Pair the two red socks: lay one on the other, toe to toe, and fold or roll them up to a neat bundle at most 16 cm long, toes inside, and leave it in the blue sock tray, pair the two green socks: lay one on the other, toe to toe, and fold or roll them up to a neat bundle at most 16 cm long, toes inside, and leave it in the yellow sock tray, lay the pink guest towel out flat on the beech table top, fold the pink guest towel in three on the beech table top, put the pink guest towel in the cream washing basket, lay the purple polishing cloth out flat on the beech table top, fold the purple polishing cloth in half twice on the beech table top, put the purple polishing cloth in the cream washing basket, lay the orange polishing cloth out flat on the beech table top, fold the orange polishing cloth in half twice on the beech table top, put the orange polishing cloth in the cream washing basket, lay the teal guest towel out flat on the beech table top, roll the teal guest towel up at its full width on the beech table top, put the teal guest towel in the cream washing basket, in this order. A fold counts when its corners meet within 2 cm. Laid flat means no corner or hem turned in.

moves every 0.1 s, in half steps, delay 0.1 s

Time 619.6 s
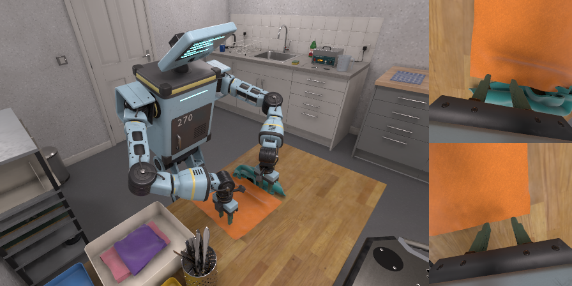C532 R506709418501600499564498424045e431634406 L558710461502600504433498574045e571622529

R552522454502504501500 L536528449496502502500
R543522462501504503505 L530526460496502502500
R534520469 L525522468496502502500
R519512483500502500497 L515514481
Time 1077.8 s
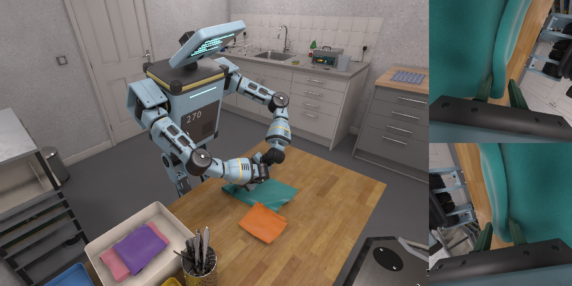C532 R518716480446575539560566456035e477648444 L542717513446574540440433543034e586630551

R505502496480502470506 L506504497478500471505
R506504497479502469500 L505504496478500471500
R504506498478500471506 L504506498479500469507
R503506499479500472500 L504504498479500472500
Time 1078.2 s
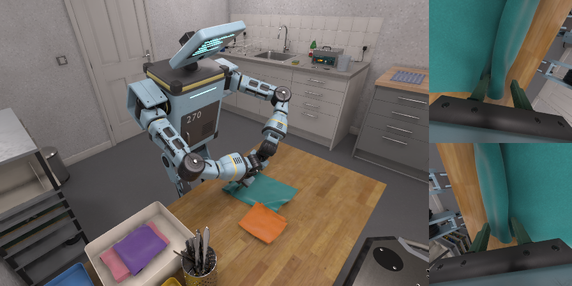C532 R519716480465590526572543446046e470647435 L543718513465590527427456553045e589623554

R503504499483500474500 L504504498482500476500e504480500
R501502498489500482500 L502504497487500483500
R501500498495500493500
hold
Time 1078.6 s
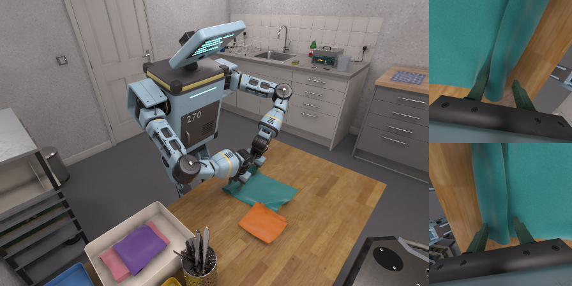C532 R519717480482597514578523442052e466646431 L544718512481597514421477557052e590620555

hold
R500500500500502500509 L500500500500502500509
R497496505497510498500 L499498497496512495500
R495494513496520495520 L499496495491520488511
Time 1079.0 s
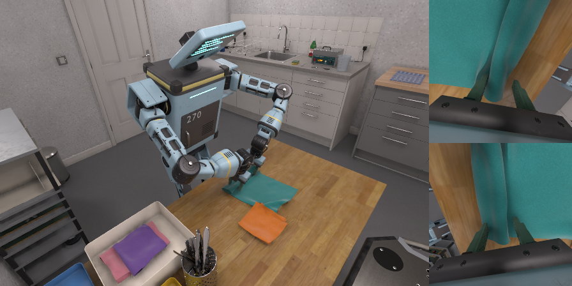C532 R519717480483598513578522442055e466646431 L544719512482597514422477558055e590620555

R498498520493516492500 L493498492489516487500
R500506523492506491500 L490504490491506488500
R504514521486500485500 L492510491487500486500
R504518516481500480500e505502507 L493514492484500484500
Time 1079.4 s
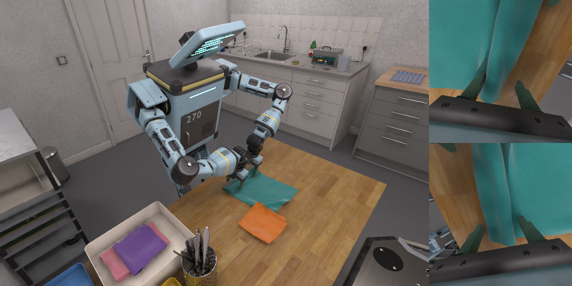C532 R519717483489599510573514433075e465647432 L543719510492599509426488567066e589619552

R504516509481500480500 L493514496484500484500
R502512504485500482494 L497512498486500485495
R499508502491500488500 L497508501492500491500
R497506501494500494485 L500504500494500494487e499514506
